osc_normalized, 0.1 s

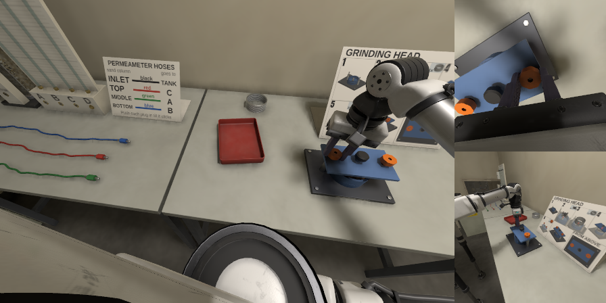R 619 -181 100, 0 0 -100, 11 99 0, 32. Base. Camera 242 22 490, 59 18 -78, 29 -96 0

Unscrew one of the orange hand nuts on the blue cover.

[0.000, 0.000, 0.000, 0.000, 0.000, 0.000, 0.16, 0.000, 0.000, 0.000]
